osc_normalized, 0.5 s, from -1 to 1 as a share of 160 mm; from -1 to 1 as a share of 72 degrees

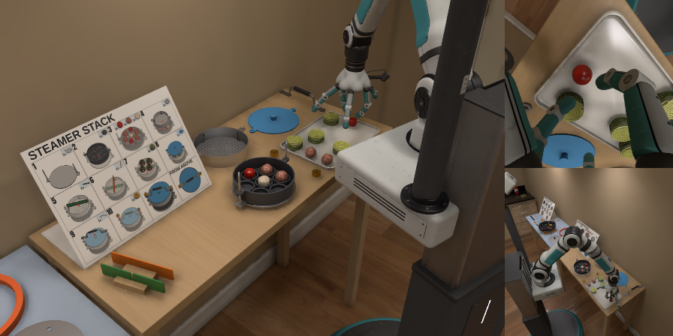R 521 -174 944, -1 1 -100, -8 100 1, 158, tips 0 -119 127, 26 -8 147, 67 93 131, -67 93 131, -25 -8 147. Base. Camera -522 874 1763, 68 -44 -58, -55 -83 -2

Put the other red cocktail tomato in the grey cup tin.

[0.008, -0.045, -0.061, -0.002, 0.000, 0.004, -1.00, 0.000, 0.000, 0.000, 0.000, 0.000, 0.000, 0.000, 0.000, 0.000, 0.000, 0.000, 0.000, 0.000, 0.000, 0.000, 0.000, 0.000, 0.000]
